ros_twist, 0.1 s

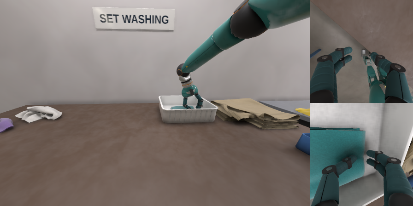R 444 -622 39, -24 -28 -93, -59 -72 37, 23, tips 0 -20 145, 12 20 146, -12 20 146. L 535 327 237, 0 -14 -99, 1 -99 14, 44, tips 0 31 146, 12 -30 147, -12 -31 147. Base. Head -42 20. Camera 177 -62 281, 70 -63 -34, -67 -74 0

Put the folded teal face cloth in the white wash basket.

right_twist: {linear: {x: -0.004, y: -0.002, z: 0.003}, angular: {x: 0.00, y: 0.00, z: 0.00}}
right_gripper: {position: 0.024}
right_thumb: {thumb_x: 0.000, thumb_y: 0.000, thumb_z: 0.000}
right_index: {index_x: 0.000, index_y: 0.000, index_z: 0.000}
right_middle: {middle_x: 0.000, middle_y: 0.000, middle_z: 0.000}
left_twist: {linear: {x: 0.000, y: 0.000, z: 0.000}, angular: {x: 0.00, y: 0.00, z: 0.00}}
left_gripper: {position: 0.044}
left_thumb: {thumb_x: 0.000, thumb_y: 0.000, thumb_z: 0.000}
left_index: {index_x: 0.000, index_y: 0.000, index_z: 0.000}
left_middle: {middle_x: 0.000, middle_y: 0.000, middle_z: 0.000}
cmd_vel: {linear: {x: 0.000, y: 0.000}, angular: {z: 0.00}}
head: {pan: 0.00, tilt: 0.00}
